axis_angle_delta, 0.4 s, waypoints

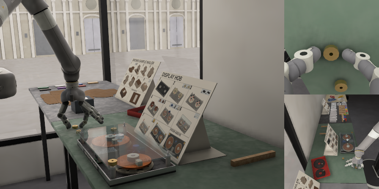R 454 255 874, -1 0 -100, 92 -40 0, 36, tips 0 -31 175, 30 125 157, 0 28 178, -30 124 157. Base. Camera -5 -1200 1292, 49 85 -19, 86 -50 -4

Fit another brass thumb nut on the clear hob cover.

position: 0.0 0.0 0.0; gripper: 2.2; thumb: 0.0 0.9 0.0; index: 0.0 0.0 0.0; middle: 0.0 -0.7 0.0; ring: 0.0 0.0 0.0
